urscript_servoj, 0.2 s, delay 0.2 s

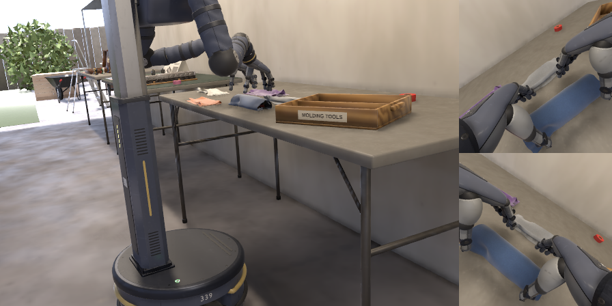R joints 5 19 -47 114 -2 -69 51, 406 -14 883, -3 21 -98, 99 11 -1, 92, tips 15 -7 124, 21 100 126, 4 100 125, -13 100 122, -28 100 104. L joints -2 27 -29 117 17 -62 28, 415 110 884, -5 -20 -98, -97 24 0, 92, tips 15 7 124, 21 -100 125, 4 -100 125, -13 -101 122, -28 -100 105. Torso joints 835. Base. Camera -525 -1567 1086, 44 86 -25, 88 -47 -8
servoj([0.0944, 0.3235, -0.8203, 1.9814, -0.0372, -1.2129, 0.8815]) # right
rq_move(10) # right
set_thumb([0.015, -0.007, 0.124]) # right
set_index([0.021, 0.100, 0.126]) # right
set_middle([0.004, 0.100, 0.125]) # right
set_ring([-0.013, 0.100, 0.122]) # right
set_little([-0.028, 0.100, 0.104]) # right
servoj([-0.0394, 0.4768, -0.5100, 2.0405, 0.2966, -1.0783, 0.4944]) # left
rq_move(10) # left
set_thumb([0.015, 0.007, 0.124]) # left
set_index([0.021, -0.100, 0.125]) # left
set_middle([0.004, -0.100, 0.125]) # left
set_ring([-0.013, -0.101, 0.122]) # left
set_little([-0.028, -0.100, 0.105]) # left
set_torso([0.835])
set_base([0.000, 0.000, 0.0000])

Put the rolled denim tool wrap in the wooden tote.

servoj([0.0729, 0.3240, -0.8286, 1.8863, -0.0626, -1.1042, 0.8974]) # right
set_middle([0.004, 0.101, 0.125]) # right
set_ring([-0.013, 0.101, 0.122]) # right
set_little([-0.028, 0.100, 0.105]) # right
servoj([-0.0603, 0.4585, -0.5270, 1.9373, 0.2738, -0.9686, 0.4737]) # left
set_middle([0.004, -0.101, 0.125]) # left
set_little([-0.028, -0.101, 0.104]) # left
